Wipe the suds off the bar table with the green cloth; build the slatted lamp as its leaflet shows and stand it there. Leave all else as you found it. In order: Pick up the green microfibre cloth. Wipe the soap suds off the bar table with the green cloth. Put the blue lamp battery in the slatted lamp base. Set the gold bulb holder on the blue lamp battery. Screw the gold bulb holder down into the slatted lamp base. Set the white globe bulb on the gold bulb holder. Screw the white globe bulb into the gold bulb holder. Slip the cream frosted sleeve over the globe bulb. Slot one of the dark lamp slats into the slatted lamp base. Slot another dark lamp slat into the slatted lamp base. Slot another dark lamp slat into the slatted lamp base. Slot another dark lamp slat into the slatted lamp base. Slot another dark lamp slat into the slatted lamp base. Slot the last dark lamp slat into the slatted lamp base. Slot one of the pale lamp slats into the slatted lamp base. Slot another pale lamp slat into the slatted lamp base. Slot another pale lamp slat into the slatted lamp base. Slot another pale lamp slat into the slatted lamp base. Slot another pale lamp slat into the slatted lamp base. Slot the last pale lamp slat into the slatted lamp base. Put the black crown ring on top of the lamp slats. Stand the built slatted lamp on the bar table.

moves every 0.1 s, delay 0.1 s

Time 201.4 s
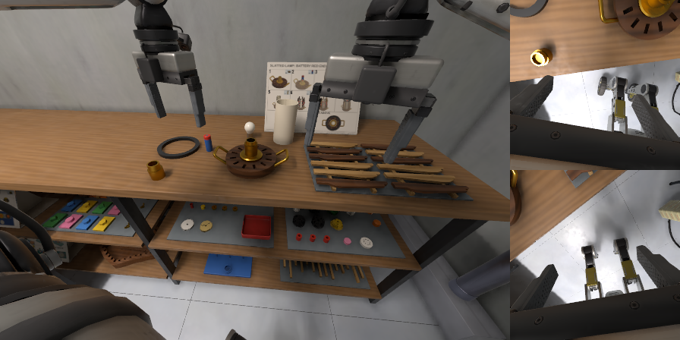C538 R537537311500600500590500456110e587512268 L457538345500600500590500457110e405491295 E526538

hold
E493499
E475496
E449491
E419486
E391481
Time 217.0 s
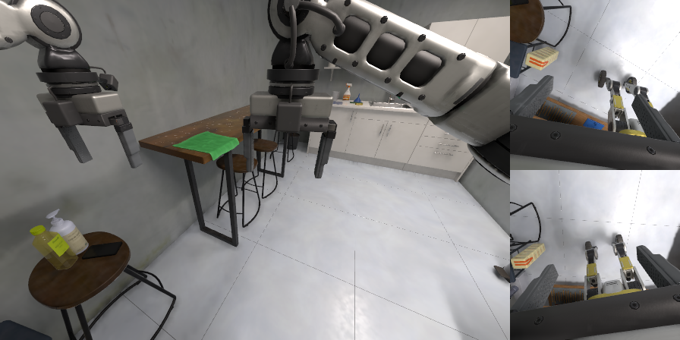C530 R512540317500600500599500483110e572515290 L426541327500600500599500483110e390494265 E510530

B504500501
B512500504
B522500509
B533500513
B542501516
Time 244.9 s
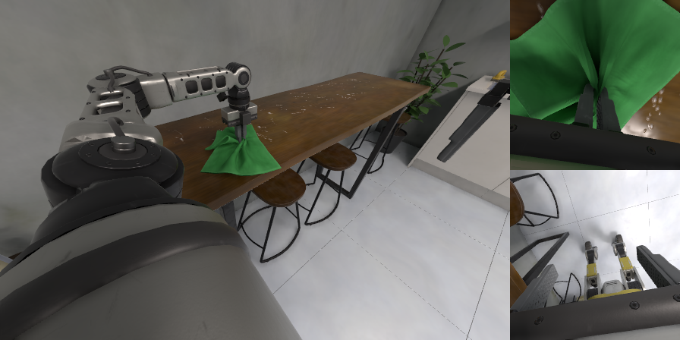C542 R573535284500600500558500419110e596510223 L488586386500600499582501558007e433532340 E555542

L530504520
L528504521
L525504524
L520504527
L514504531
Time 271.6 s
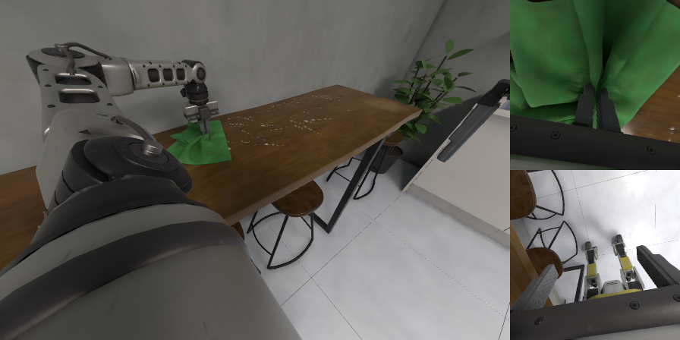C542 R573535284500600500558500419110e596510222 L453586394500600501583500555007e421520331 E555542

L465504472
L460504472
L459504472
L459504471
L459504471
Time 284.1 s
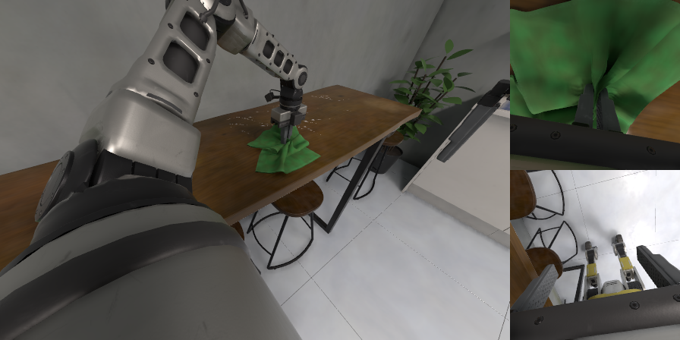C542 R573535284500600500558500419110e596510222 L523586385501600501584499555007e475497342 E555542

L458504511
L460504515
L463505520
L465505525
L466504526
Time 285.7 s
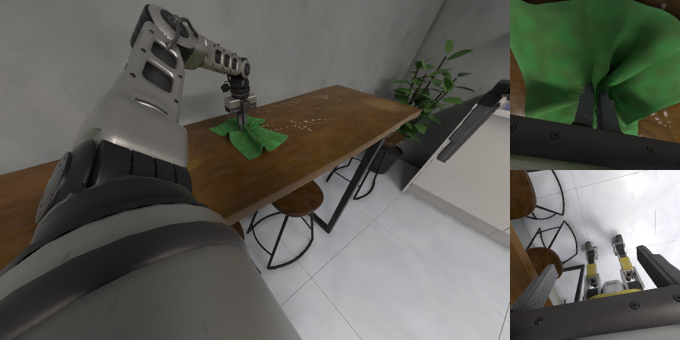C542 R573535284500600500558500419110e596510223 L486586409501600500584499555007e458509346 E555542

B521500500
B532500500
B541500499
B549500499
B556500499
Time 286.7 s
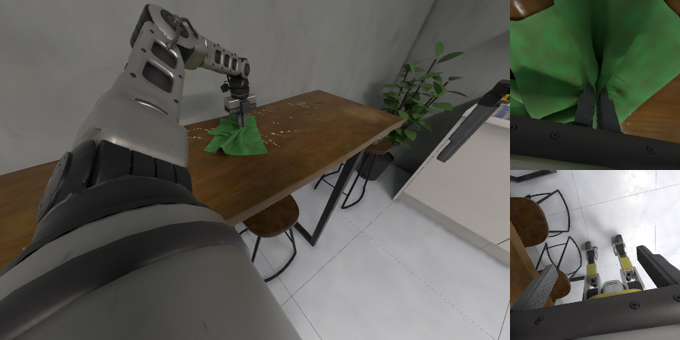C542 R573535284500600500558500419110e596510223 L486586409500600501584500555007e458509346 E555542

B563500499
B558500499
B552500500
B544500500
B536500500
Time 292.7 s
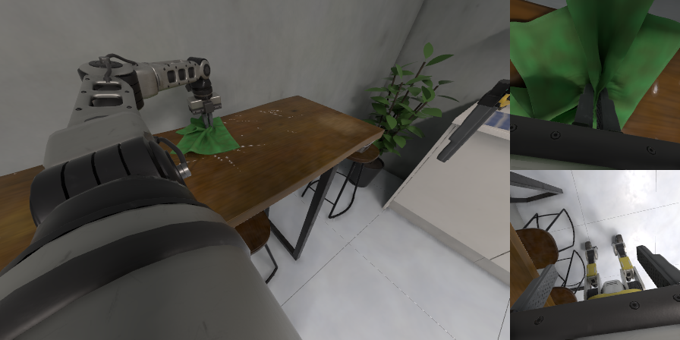C542 R573535284500600500558500419110e596510223 L452586409498600504583499556007e431525339 E555542

L506503493
L516503479499500499500
L521504468498500499500
L522504465497499499500
L523504465497499499500
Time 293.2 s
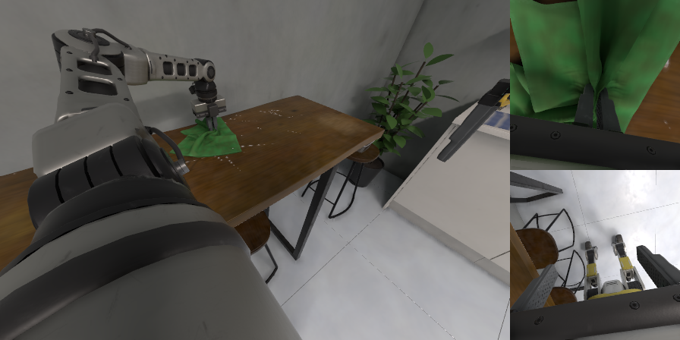C542 R573535284500600500558500419110e595510223 L460586398499600503583499556007e428513335 E555542

L523504466497500498500
L508504467
L485504471497500499500
L469504473
L463504474
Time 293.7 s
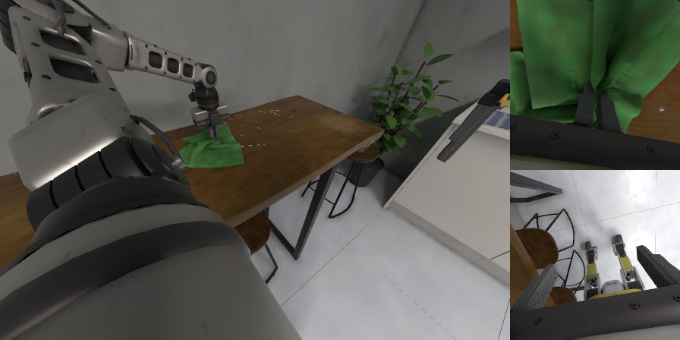C542 R573535284500600500558500419110e595510223 L460586382501600500583499556007e424501326 E555542

L462504473498500500500
L463504473497500500500
L463504474
L462503474498500500500
L462503474498500500500
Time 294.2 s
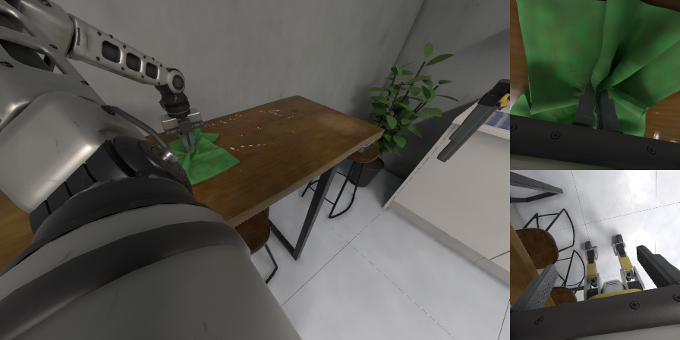C542 R573535284500600500558500419110e595510222 L441586368502600499583499556007e417493312 E555542

L462503474498500500500
L476503477496500499500
L496503482493500497500
L510503485490500496500
L515502486490500495500
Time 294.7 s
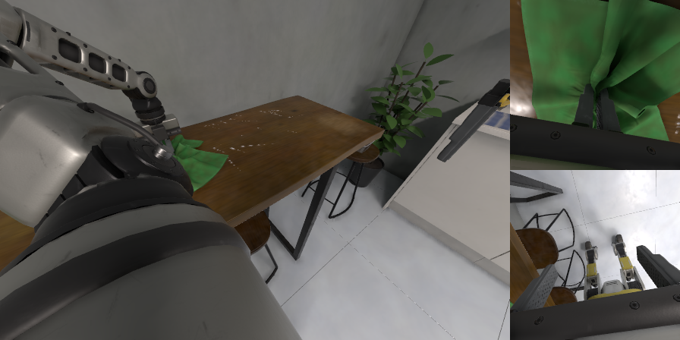C542 R573535284500600500558500419110e596510222 L433586357507599491583499556007e413492304 E555542

L521501496
L529501512499501500500
L534501522502500502500
L536501526503500503500
L535502526504500503500
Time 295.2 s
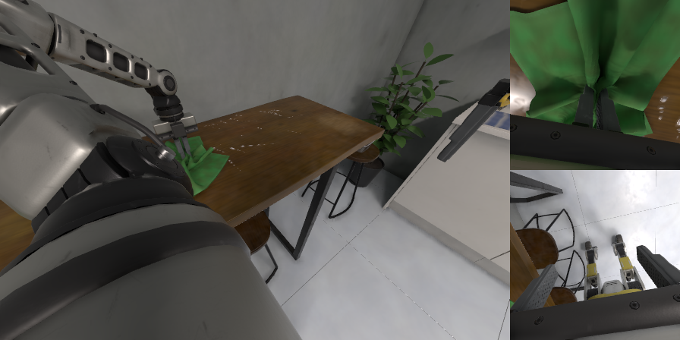C542 R573535284500600500558500419110e595510222 L446586361508599488583500556007e416494310 E555542

L535502526505500502500
L535502526505500502500
L535502526505500503500
L536502526505500503500
L536502526504500502500
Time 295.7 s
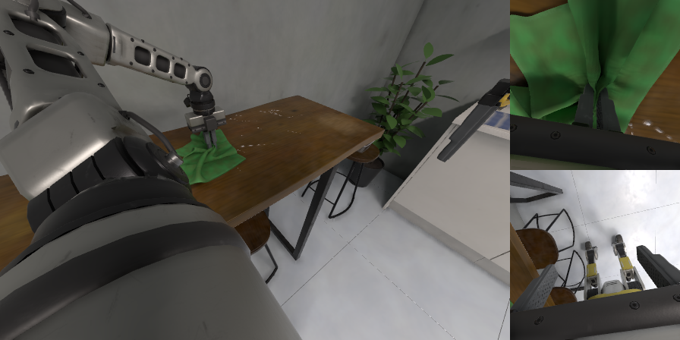C542 R573535284500600500558500419110e596510222 L464586375502600496583500556007e423499323 E555542

L536503522503500502500
L536503515
L536503511
L532507509500499501500
L542483518504499494500
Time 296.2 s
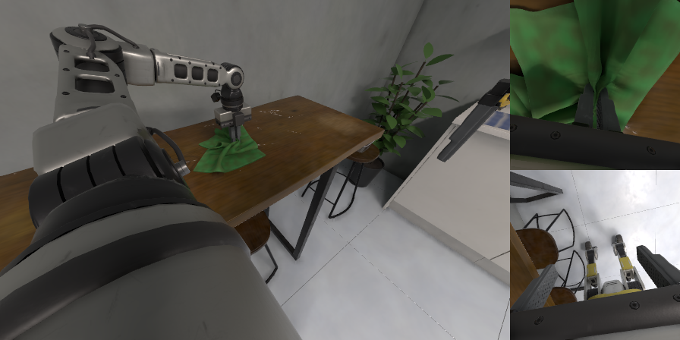C542 R573535284500600500558500419110e596510223 L484586384500600500583500556007e430514336 E555542

L544489517503499494500
L519512498498501500500
L475538469489501507500
L476509469492504498500
L481492476496504490500
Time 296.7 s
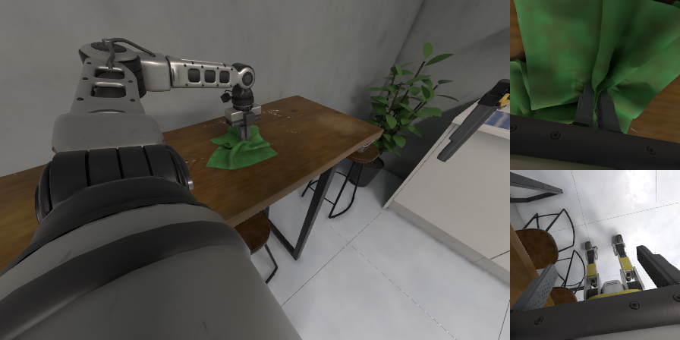C542 R573535284500600500558500419110e595510223 L489586382501600497583501555007e434520341 E555542

L457505474494498493500
L440512466491496497500
L438509463490497498500
L448507467490499497500
L456507471491500497500
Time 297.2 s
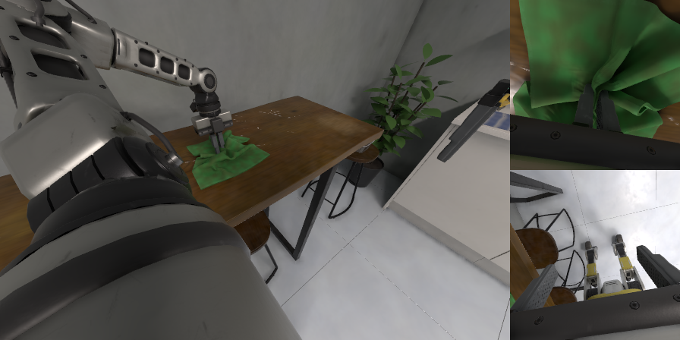C542 R573535284500600500558500419110e596510223 L468586367512598487583497556007e423501325 E555542

L457506470491501498500
L457506469491501498500
L457505470492501497500
L477505480494500498500
L509504497
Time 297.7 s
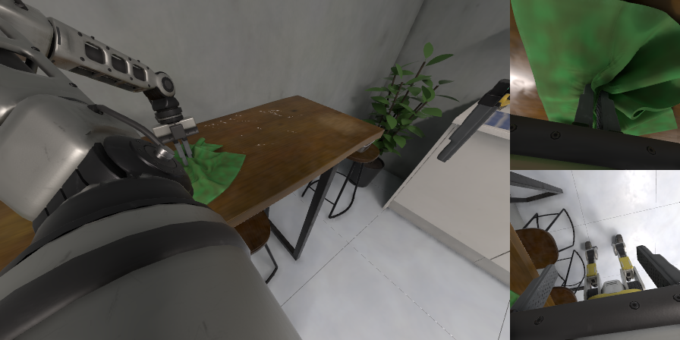C542 R573535284500600500558500419110e595510223 L447585352519595475583498556007e415495310 E555542

L532503507
L540501511499501501500
L540500512
L539500512
L539500516502500502500
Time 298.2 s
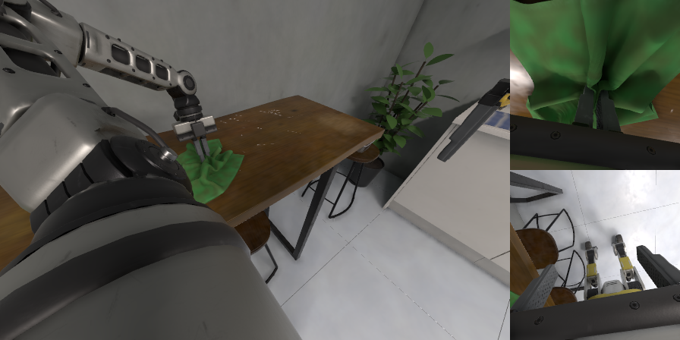C542 R573535284500600500558500419110e596510222 L463585356518595473583500556007e418497317 E555542

L539500522505500503500
L539501526507500504500
L539502527508501505500
L539503527508501505500
L540503527508500504500
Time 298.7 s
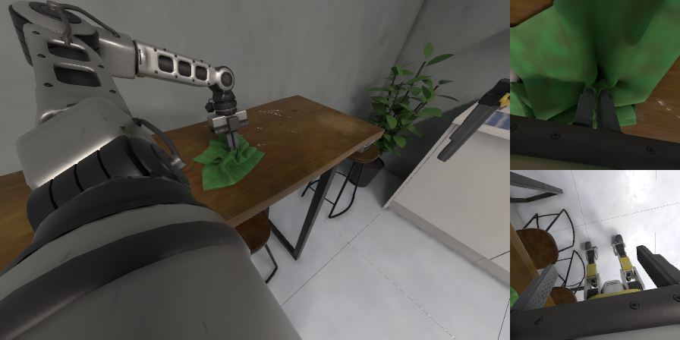C542 R573535284500600500558500419110e596510222 L484586368511598483583501555007e426508331 E555542

L530498533510499505500
L534505529508499504500
L541507528507498504500
L551505527507500506500
L551504517506501505500
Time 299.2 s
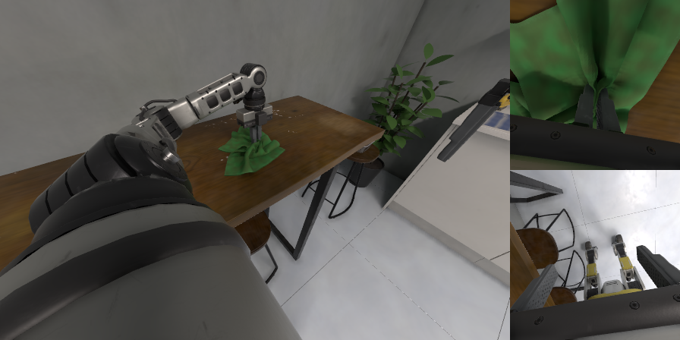C542 R573535284500600500558500419110e596510223 L506586385502600497582500557007e450553344 E555542

L548504500
L535504492
L518504494
hold
hold
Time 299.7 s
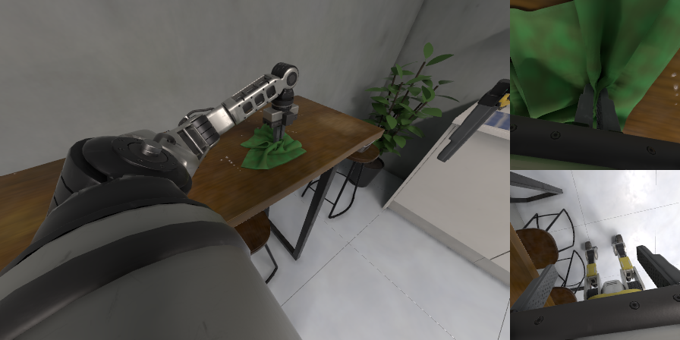C542 R573535284500600500558500419110e596510223 L520586384500600500582500557007e464556346 E555542

hold
L491504493498501498500
L475505482494502496500
L462505474491502495500
L458505471489501495500
L461499473490501493500
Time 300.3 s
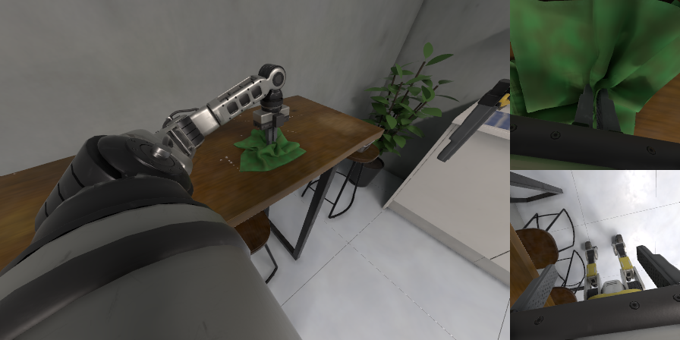C542 R573535284500600500558500419110e596510223 L510586376508599492583498556007e445553342 E555542

L472492475492503490500
L467504470490503493500
L455512465487502496500
L446509464487501496500
L447509467487500497500
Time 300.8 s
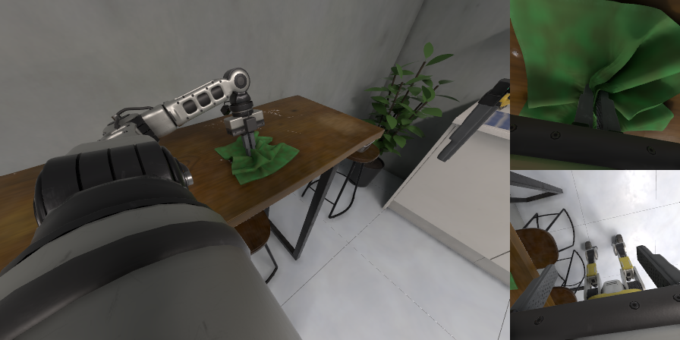C542 R573535284500600500558500419110e595510223 L494586363519595477583496555007e428554333 E555542

L474508472489501497500
L506506475490502497500
L522502479493502498500
L524499484
L518498490
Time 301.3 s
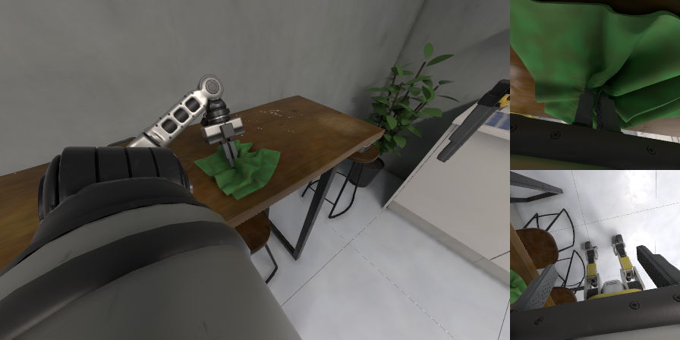C542 R573535284500600500558500419110e596510222 L486585349526589462583499556007e425565324 E555542

L509498496
hold
hold
hold
L501501499
L501503498
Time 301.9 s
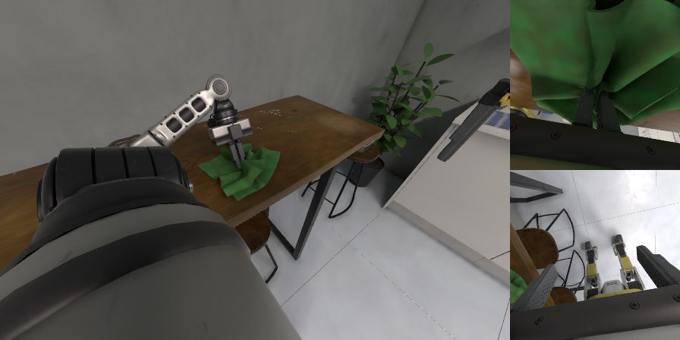C542 R573535284500600500558500419110e596510222 L489585347526588461584499555007e425565325 E555542

L501504498
L501504498
L497506504501500502500
L490509512504499504500
L484512519506499505500
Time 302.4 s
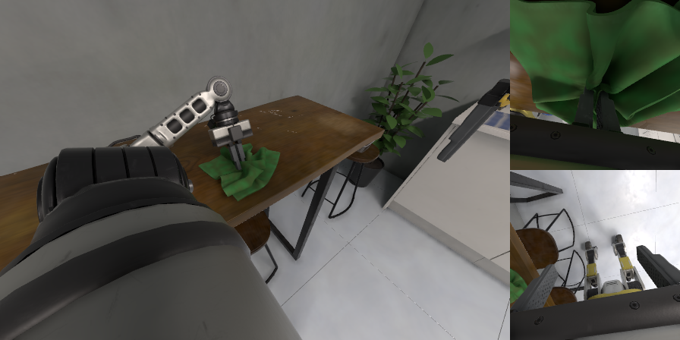C542 R573535284500600500558500419110e595510223 L489585348525589463584499555007e425565325 E555542

L481514522507499506500
L473515522507499507500
L462515521507500507500
L454515519508500507500
L451515518508499508500
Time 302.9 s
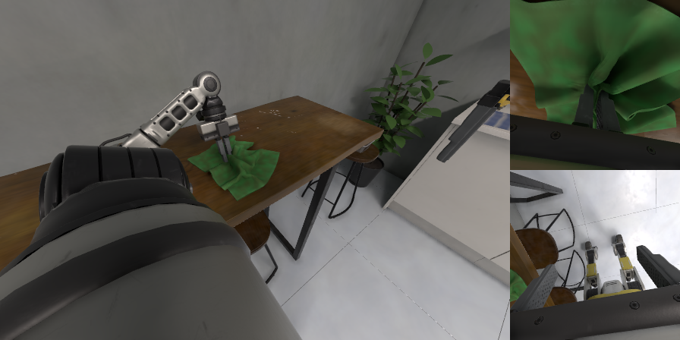C542 R573536284500600500558500419110e595510223 L476586359519595476583498555007e422563324 E555542

L451514517507499508500
L451513518507500508500
L451512518507500508500
L451511518507499507500
L451509518507499507500
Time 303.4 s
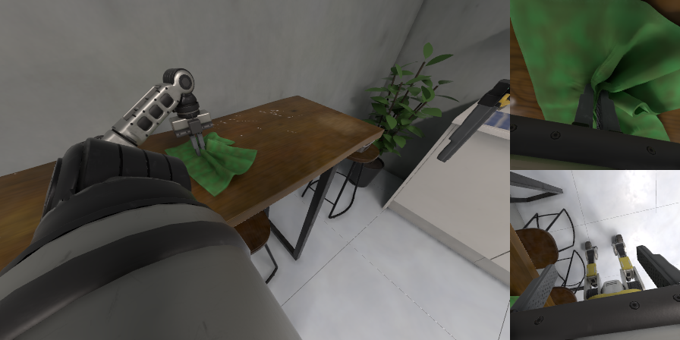C542 R573535284500600500558500419110e595510223 L452586367508599490583499555007e415561316 E555542

L451508518507500507500
L454507507505500505500
L459506490
L461506479
L462506476500500502500
